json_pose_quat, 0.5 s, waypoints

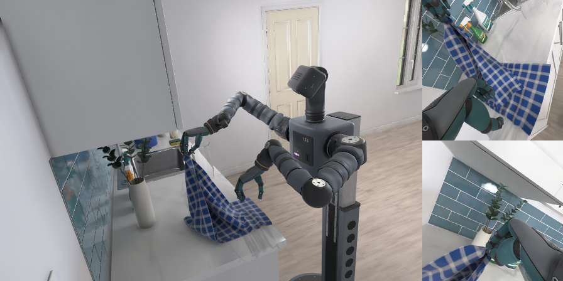R 563 -181 298, 53 11 -84, 84 -16 51, 0, tips 13 37 123, 21 47 125, 3 49 126, -13 47 122, -28 49 109. L 370 5 125, 4 15 -99, -82 57 6, 50, tips 15 -14 125, 21 -79 125, 4 -79 126, -12 -80 122, -28 -82 109. Camera 752 790 673, -29 -90 -32, -93 34 -13
{"right": {"position": [0.563, -0.181, 0.298], "rotation": [0.140, 0.722, 0.632, 0.245], "gripper": 0.000, "thumb": [0.013, 0.037, 0.123], "index": [0.021, 0.047, 0.125], "middle": [0.003, 0.049, 0.126], "ring": [-0.013, 0.047, 0.122], "little": [-0.028, 0.049, 0.109]}, "left": {"position": [0.370, 0.005, 0.125], "rotation": [0.052, -0.458, 0.886, 0.059], "gripper": 0.050, "thumb": [0.015, -0.014, 0.125], "index": [0.021, -0.079, 0.125], "middle": [0.004, -0.079, 0.126], "ring": [-0.012, -0.080, 0.122], "little": [-0.028, -0.082, 0.109]}}

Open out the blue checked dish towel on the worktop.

{"right": {"position": [0.534, -0.278, 0.309], "thumb": [0.019, 0.070, 0.107], "index": [0.018, 0.028, 0.114], "middle": [0.005, 0.037, 0.120]}, "left": {"position": [0.357, -0.048, 0.106], "rotation": [0.015, -0.408, 0.913, 0.017], "thumb": [0.015, -0.014, 0.124], "index": [0.020, -0.079, 0.125]}}
